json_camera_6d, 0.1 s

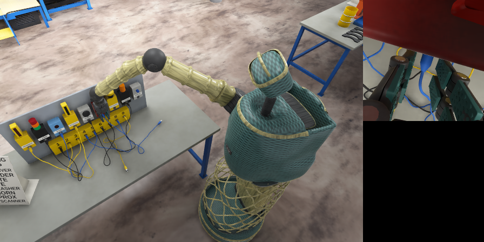R -522 -29 1634, -6 59 80, 81 -45 39, 30. Base. Camera 1433, 1 -65 -76
{"arm": {"position": [-0.522, -0.029, 1.634], "rotation": [-0.587, -0.670, 0.453, 0.807, -0.446, 0.386], "gripper": 0.030}, "base": [0.000, 0.000, 0.000]}

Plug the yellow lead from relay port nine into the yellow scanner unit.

{"arm": {"position": [-0.518, -0.027, 1.627], "rotation": [-0.587, -0.670, 0.454, 0.807, -0.446, 0.386], "gripper": 0.030}, "base": [0.000, 0.000, 0.000]}
